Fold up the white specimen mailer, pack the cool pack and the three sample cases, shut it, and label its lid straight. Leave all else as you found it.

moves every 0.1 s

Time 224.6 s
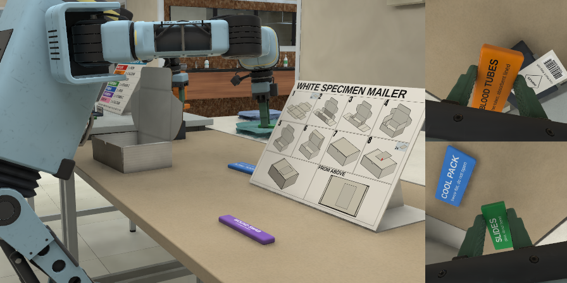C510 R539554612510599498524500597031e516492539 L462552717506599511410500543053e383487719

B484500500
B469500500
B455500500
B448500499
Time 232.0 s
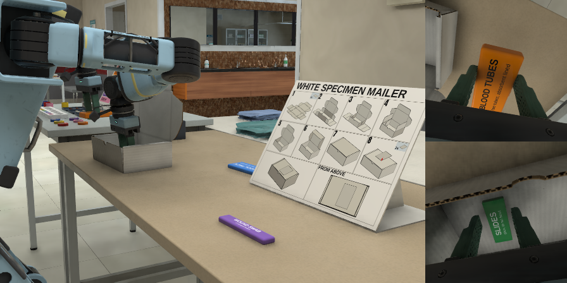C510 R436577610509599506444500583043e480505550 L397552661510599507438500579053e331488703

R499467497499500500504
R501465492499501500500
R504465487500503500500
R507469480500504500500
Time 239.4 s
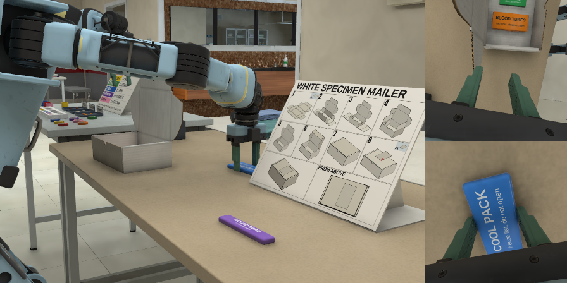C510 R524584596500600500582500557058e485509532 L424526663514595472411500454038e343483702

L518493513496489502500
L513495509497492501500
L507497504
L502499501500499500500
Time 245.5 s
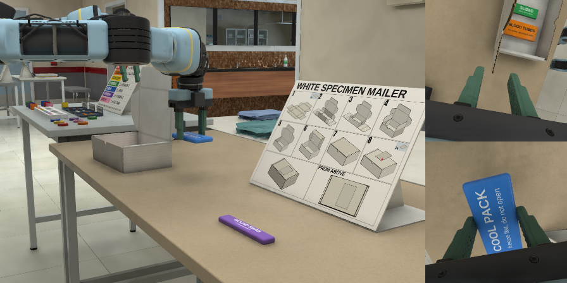C510 R484557572500600500582500558058e456495500 L430524668516594470417496444035e346483669

R473499501500501500500
R466500503
R465500506500501500500
R468500510
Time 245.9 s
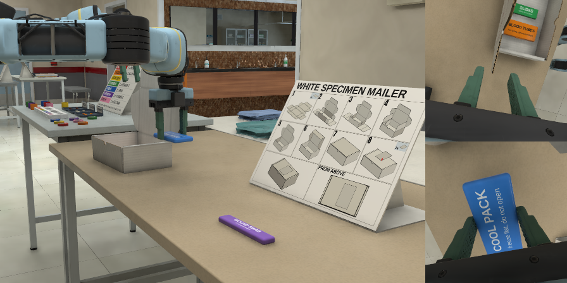C510 R470557573501600500582499557058e456495497 L429524668516594470417496444035e346483669

R471501516e499498513
R474501521e499497519
R475500524e498499522
R476500525e497501524
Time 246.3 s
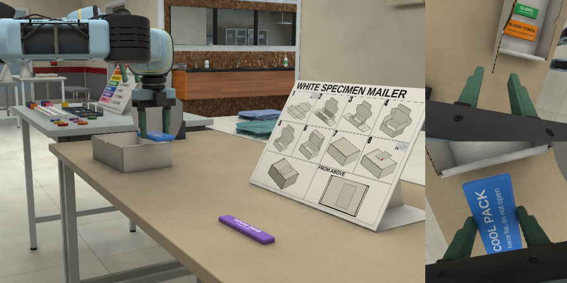C510 R458557581500600500583500556058e456495504 L429524668516594470417495444035e346483669

R477498527e496499526
R477502528e495501528
R478501529e494501528
R479500529e492501528
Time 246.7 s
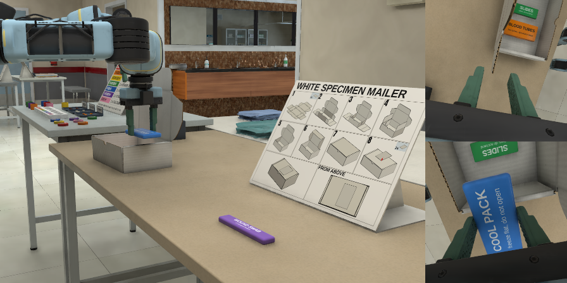C510 R448557594500600500583500556058e453495517 L430524668516594470417496444035e346483669

R479500529e490501529
R479500531e489501531
R479504532e487503532
R478504532e485504532
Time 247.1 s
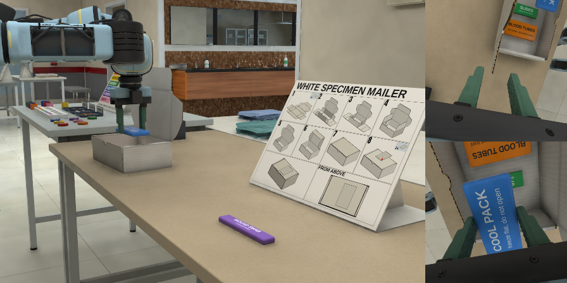C510 R438558607500600499583500556058e448496531 L429525668515594470417495444035e346483669

R479503531e483503530
R480507528e483505528
R484510523e485506522
R489515516
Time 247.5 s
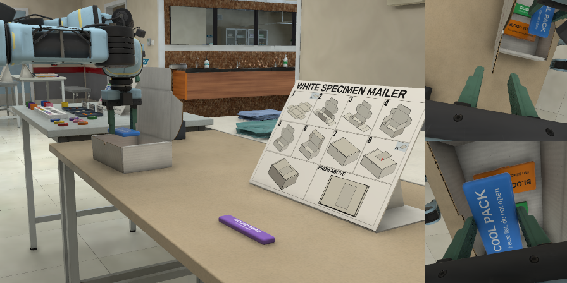C510 R430561619500600500582500557058e440498543 L429524668516594470417496444035e346483669

R494517510
R497519506
R499512503
hold
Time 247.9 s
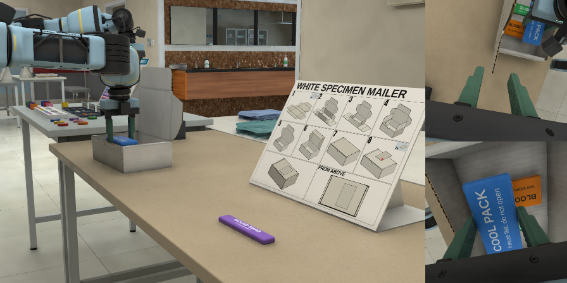C510 R428568622500600500583500556058e438502547 L430524668516594470417496444035e346483669

hold
hold
R501503500
R500507500
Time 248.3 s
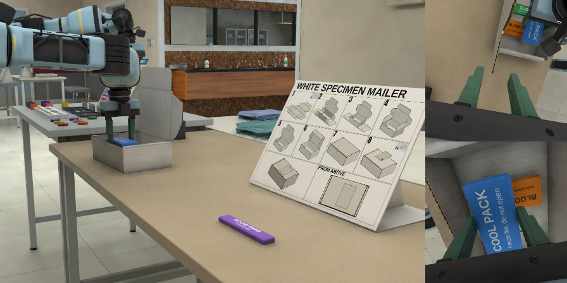C510 R428569622500600500583500556058e438503547 L429524668516594470417496444035e346483669

R499512500
R499514501
R500516501
R501515500
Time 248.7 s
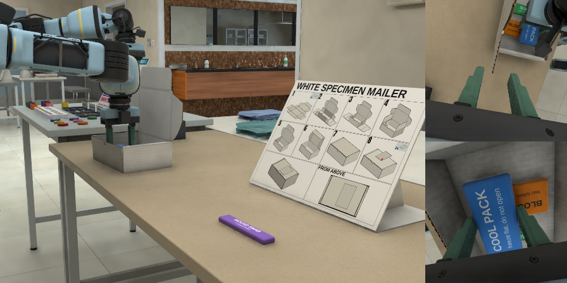C510 R428576623500600500582500557058e437506547 L429524668516594470417496444035e346483669

R501512500
R500509500500501500514
R500505500500501500509
hold
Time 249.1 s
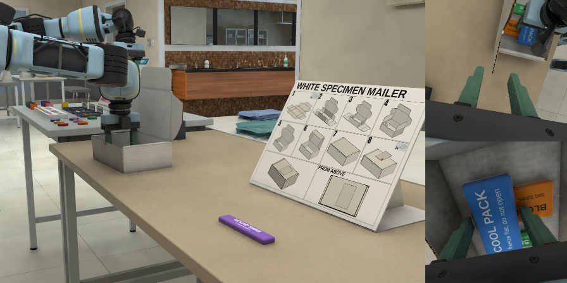C510 R428579623500600500583500556067e436509547 L429524668516594470417496444035e346483669

hold
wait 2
R501488500e502490500
R502476500e504483499
R503466498
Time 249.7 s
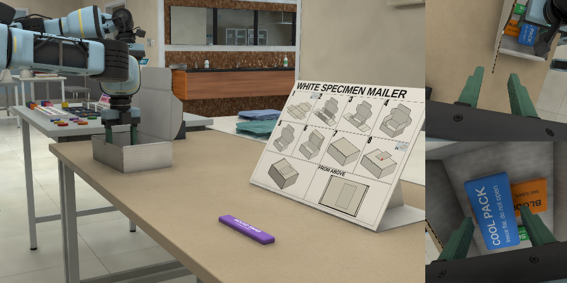C510 R429574623500600500583500556067e437505547 L430524668516594470417496444035e346483669

R504461493500500500497
R510463480500500500507
R516471467
R520483461e523488462
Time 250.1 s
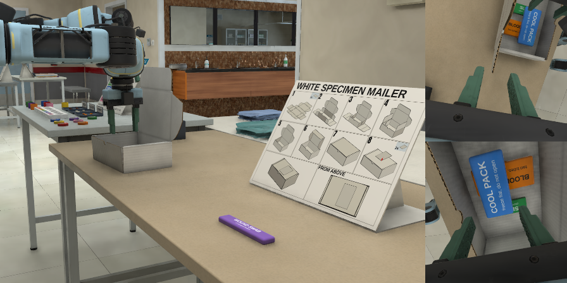C510 R433559614501600500583499556064e444497538 L429524668516594470417496444035e346483669

R521495460e520493460
R522500459e518497459
R522498458500499501496e515497458
R522499456e513498456
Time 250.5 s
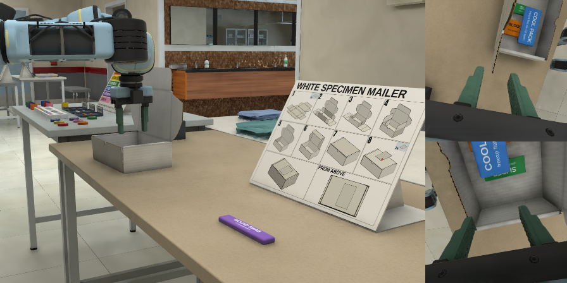C510 R443557596500600500583500556061e452495520 L429524668516594470417496444035e346483669

R523498456500500500497
R523502456
R525500458
R524502459
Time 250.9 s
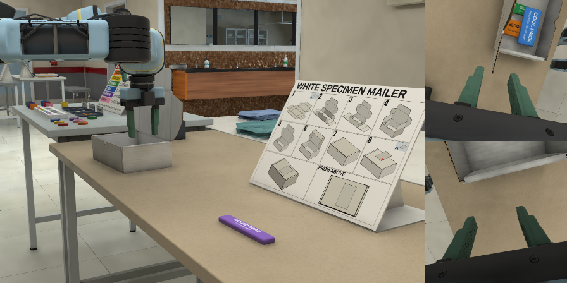C510 R453557577500600501583499556058e456495500 L430524668516594470417496444035e346483669

R523502459e500498462
R523501458e498497461
R523500458499500500503e496499462
R523501458e494500463
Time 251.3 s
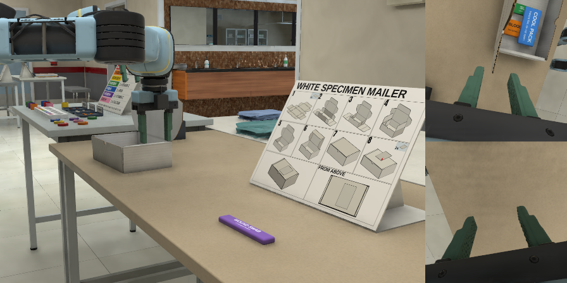C510 R464557559500600500583500556061e455494482 L429524668516594470417496444035e346483669

R523501458500500500496e492500464
R522502458e490501465
R522502459500500500496e490501469
R523504459e489502471
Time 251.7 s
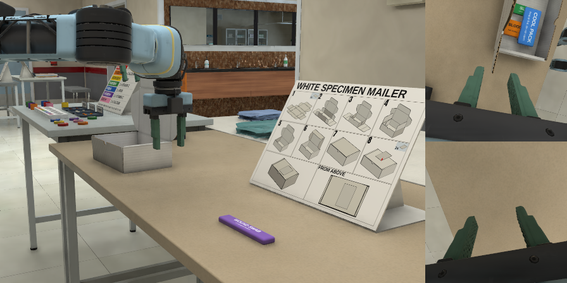C510 R474558540500600501583500556056e451494466 L430524668516594470417496444035e346483669

R523504459e489503473
R524502459e488500475
R523505458
R524503459500500499503
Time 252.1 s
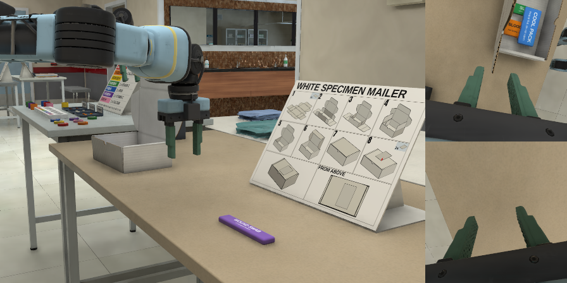C510 R485559522500600501583500556056e446495455 L430523668516594470417496444035e346482669

R523504458499500500497
R524503459
R524504461500500500496
R523504461
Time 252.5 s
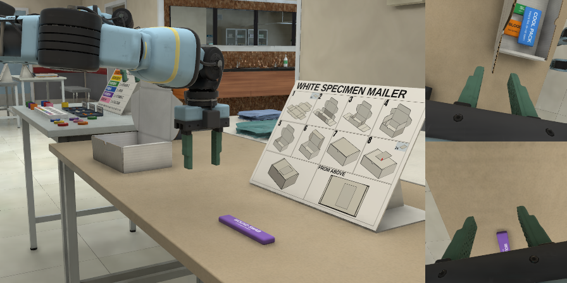C510 R495561504499600500583500557059e442496448 L429524668516594470417496444035e346483669

R522506460
R522509460499501499500
R523511460499501499496
R523514461500501500500e501501501
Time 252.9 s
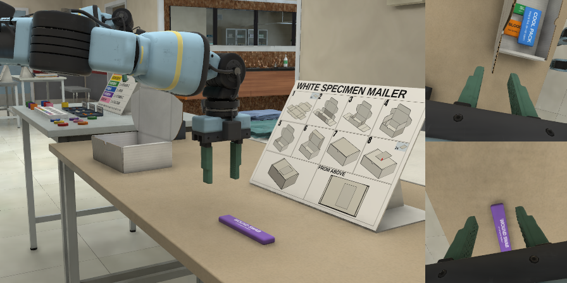C510 R506565486500600500583500556055e441498446 L429524668516594470417496444035e346482669

R522517464e504502505
R518514471500501499500e504504506
R512510479
R506506489
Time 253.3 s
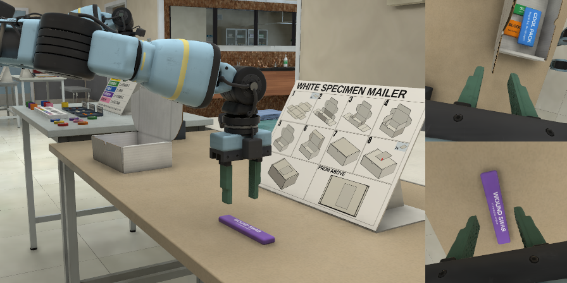C510 R514571473500600501584500555051e442499448 L430523668516594470417496444035e346482669

R502503496
hold
hold
R500504500500500500503
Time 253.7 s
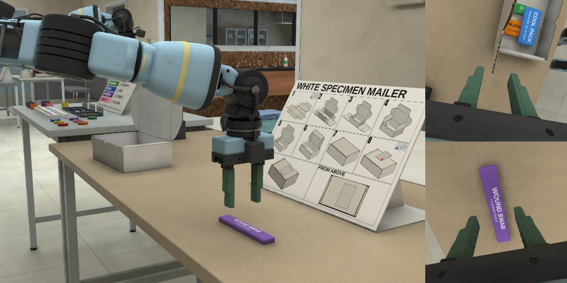C510 R514572472500600500584500555051e442499448 L429524668516594470417496444035e346482669

R501509498500501500497
R501514498
R502517498500501500500
R502519497500501500497
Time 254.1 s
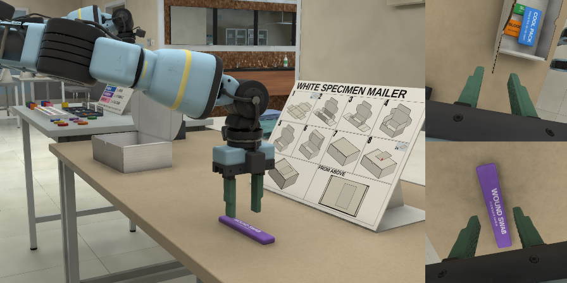C510 R515577471500600500584500554048e443502450 L429524668516594470417496444035e346482669

R502518497
R501514498
R500510499
R500505499
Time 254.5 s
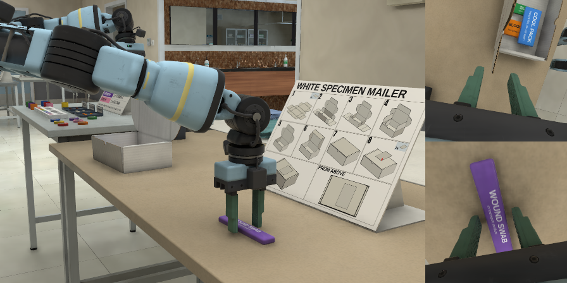C510 R515584470500600500585500553045e444504452 L430524668516594470417496444035e346482669

R500502500
R500500500500500500503
R500500500499500500497
hold
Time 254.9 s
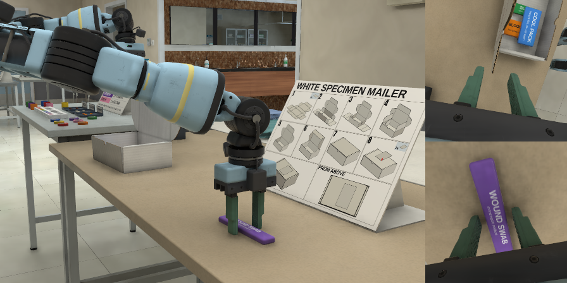C510 R515584470500600500585500553045e444504452 L429524668516594470417496444035e346482669

R500500500500500500500
hold
R500500500500500500497
hold
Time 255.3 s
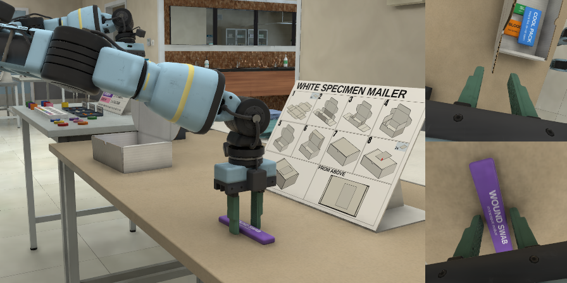C510 R515584470500600500585500553039e444504452 L429524668516594470417496444035e346482669

R500500500500500500497
hold
R500500500500500500497
hold
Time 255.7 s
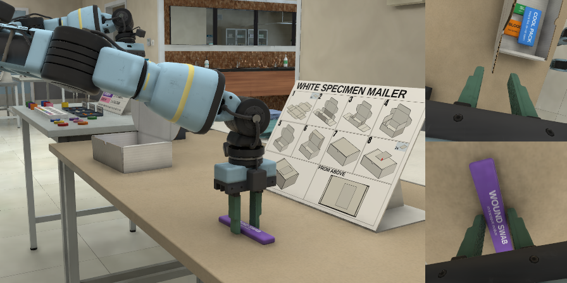C510 R515584470500600500585500553033e444504452 L429524668516594470417496444035e346482669

R500500500500500500497
hold
R500500500500500500497
hold
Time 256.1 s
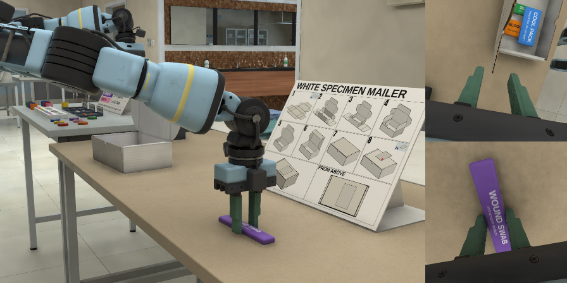C510 R515584470500600500585500553027e444504452 L430524668516594470417496444035e346482669

R500500500500500500497
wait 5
R499490502
R498479504
R494471511
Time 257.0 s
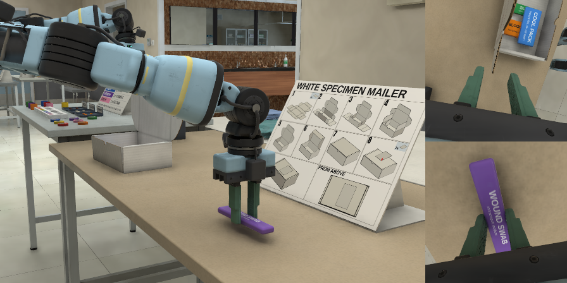C510 R515578471500600500585500553027e443503450 L430524668516594470417496444035e346482669

R490469519501500499500
R487471528501499499500
R485474536501499499500e497489495
R484480541501499499500e500491499
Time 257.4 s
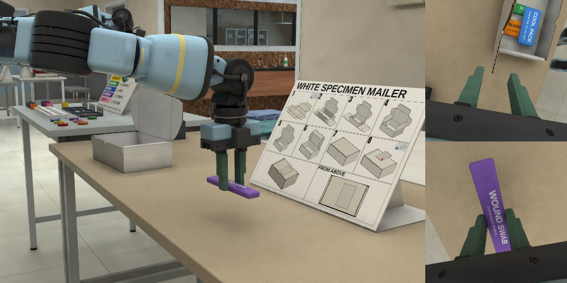C510 R508566485503600501584497554027e441498446 L430524668516594470417496444035e346482669

R482486543501499499500e502495502
R481491542e503498504
R482493540501500499500e504498506
R482495539501500499500e505498508
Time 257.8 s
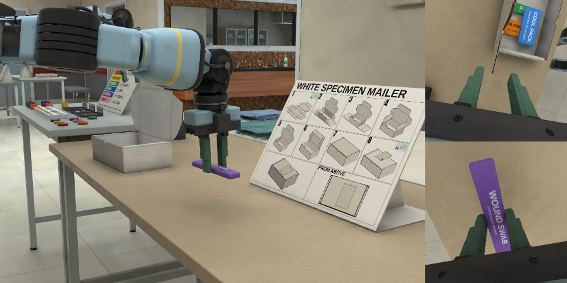C510 R501562501504600502584496555027e442496448 L429524668516594470417496444035e346483669

R482494539502500499500
R482496540
R482496541501499499500
R480496541501499499500
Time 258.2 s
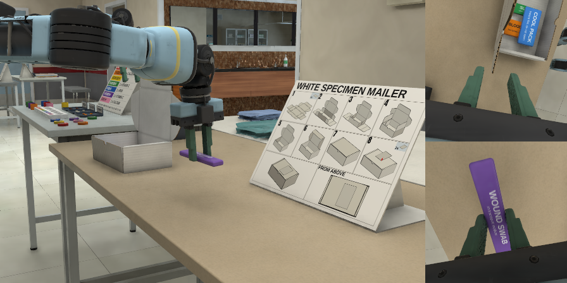C510 R492560521506600504583493555027e446496453 L430524668516594470417496444035e346483669

R478496541501500499500e510496518
R478496541501500499500
R479496540501500499500
R479497540501500499500
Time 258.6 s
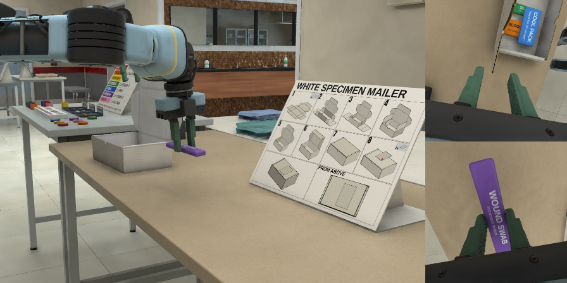C510 R482558539508600505583491555027e450495462 L429524668516594470417496444035e346483669

R479498540501499499500
R480498541501499499500
R479499543501500499500e509497533
R479500542501500499500e508496535
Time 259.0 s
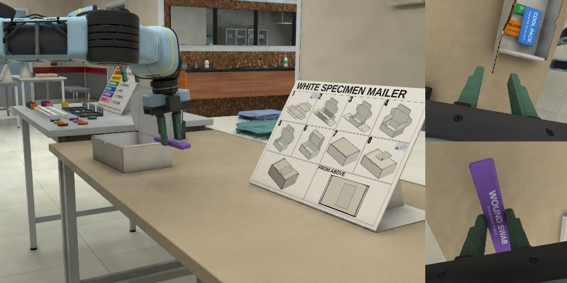C510 R472557557510599507583488555027e454495476 L430524668516594470417496444035e346483669

R479500541501499498500
R479500540
R480498541502500499500
R481499541502500498500
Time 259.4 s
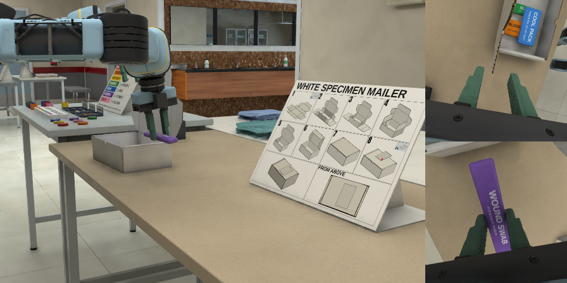C510 R463557575512599508582486555027e456495492 L430524668516594470417496444035e346483669

R481500541502500498500e499498539
R480499541502500498500
R481499541502500498500
R481500541501500498500
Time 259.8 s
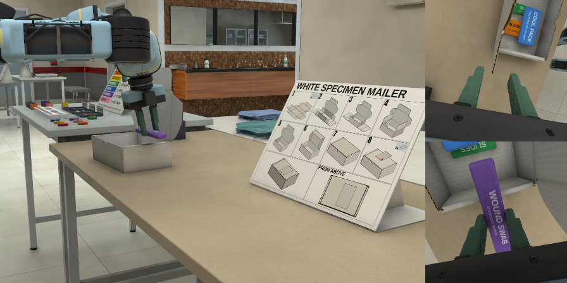C510 R454557594515598510582482555027e455495509 L429524668516594470417496444035e346483669

R482499542501500498500
R482500543502500498500e488499541
R481501542502500498500e485499540
R482503542502500498500e482502541
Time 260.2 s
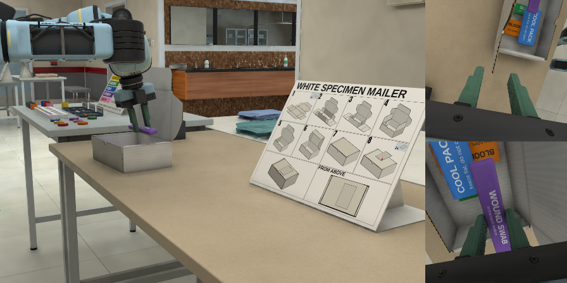C510 R446557612518598512581479554027e449495528 L430524668516594470417496444035e346483669

R484506543502500498500
R487515539501500498500
R492520532
R496524519
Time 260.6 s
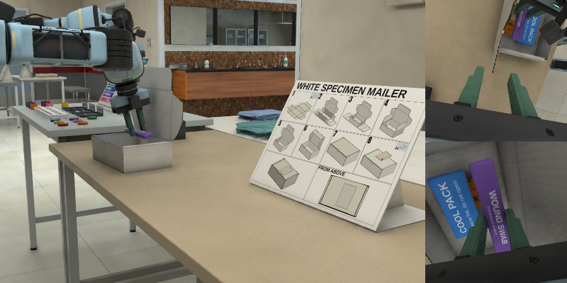C510 R441564628520597513581477554027e440499544 L429524668516594470417496444035e346483669

R500523508
R501514502
hold
hold
hold
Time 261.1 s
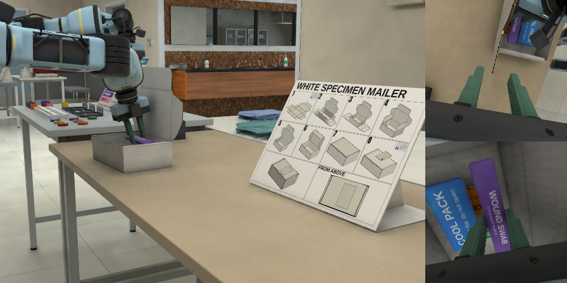C510 R441569629520597513581476554027e438503546 L429524668516594470417496444035e346483669

R501503499
R501507499
R501510499
R501512499
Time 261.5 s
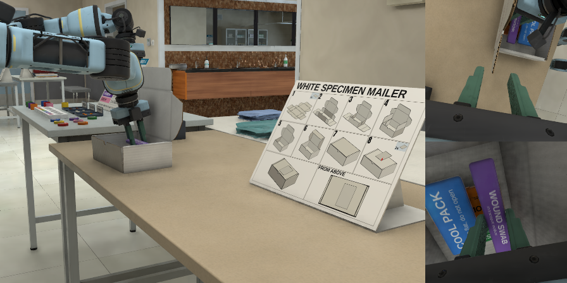C510 R441572629520597513581476554027e438505546 L430524668516594470417496444035e346483669

R501513499
R501513500
R501511500
R501508500500500499508
